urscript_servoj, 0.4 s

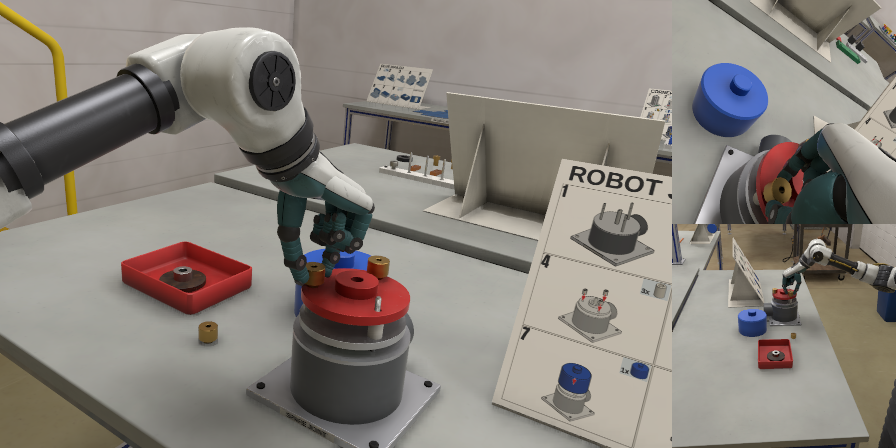R joints 24 63 86 58 -74 6, 494 -587 153, 0 0 -100, 99 -16 -1, 9, tips 15 31 124, 15 64 126, 7 45 62, -10 43 56, -22 42 51. Torso joints 337. Base. Camera 80 -902 387, 77 54 -33, 60 -80 8
servoj([0.4244, 1.0939, 1.5077, 1.0061, -1.2841, 0.1034])
rq_move(232)
set_thumb([0.015, 0.031, 0.124])
set_index([0.015, 0.064, 0.126])
set_middle([0.007, 0.045, 0.062])
set_ring([-0.010, 0.043, 0.056])
set_little([-0.022, 0.042, 0.051])
set_torso([0.337])
set_base([0.000, 0.000, 0.0000])

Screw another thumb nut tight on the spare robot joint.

servoj([0.3982, 1.0896, 1.5470, 0.9271, -1.2821, 0.2357])
rq_move(235)
set_thumb([0.014, 0.030, 0.124])
set_index([0.014, 0.064, 0.125])
set_ring([-0.011, 0.043, 0.056])
set_little([-0.021, 0.042, 0.051])
set_base([0.000, 0.000, -0.0003])
